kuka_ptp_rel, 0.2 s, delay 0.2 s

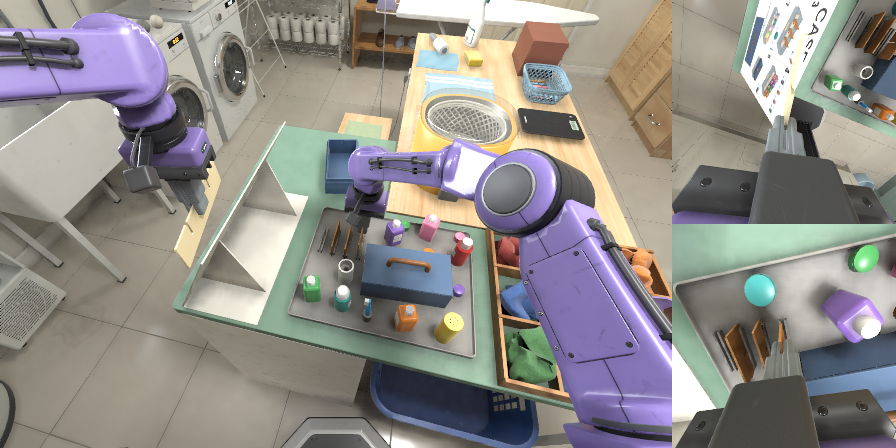R joints 104 -3 30 57 -18 -64 64, 607 -70 77, 0 1 -100, -23 -97 -1, 2. L joints 163 33 27 112 -14 -85 60, 442 218 351, 0 0 -100, -1 -100 0, 2. Torso joints 795. Base. Head 0 52. Camera 126 0 704, 62 0 -79, 0 -100 0

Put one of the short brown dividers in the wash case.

R: PTP_REL {A1 5.93, A2 1.55, A3 0.65, A4 4.92, A5 1.69, A6 -1.92, A7 1.42}
R: GRIP(0.1)
L: PTP_REL {A1 0.04, A2 0.09, A3 -0.06, A4 0.03, A5 -0.04, A6 0.00, A7 -0.04}
L: GRIP(0.2)
